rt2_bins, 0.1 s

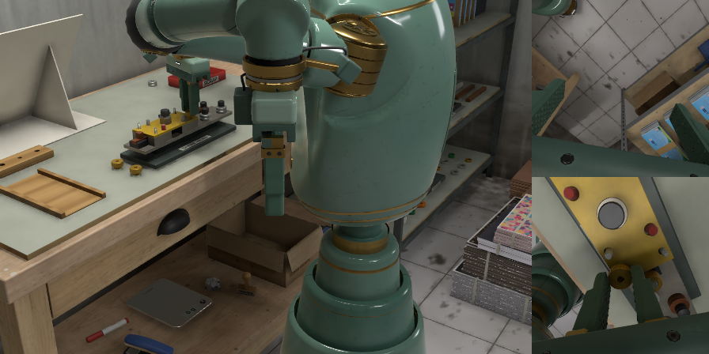R 378 -153 105, 0 0 -100, 62 -78 0, 23. L 184 577 276, 0 0 -100, 0 100 0, 110. Base. Camera 181 1317 638, 2 -90 -43, -100 -1 -1

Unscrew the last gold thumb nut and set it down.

0 128 128 128 128 128 171 225 128 128 128 128 128 128 0 128 128 128
